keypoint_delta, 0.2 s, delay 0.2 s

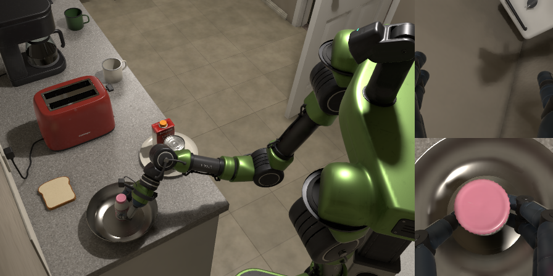R -201 1235 769, -57 82 -1, -2 0 100, 33, tips 0 -25 145, 12 26 146, -12 25 146. L 46 1306 307, -40 88 -26, 90 33 -28, 126, tips 0 75 145, 12 -74 147, -12 -74 147. Camera 2216, 4 75 66, 100 -6 0

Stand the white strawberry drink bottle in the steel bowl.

R500506500500501514500501484t500510497i500491498m500492498 L500500500500500500500500500
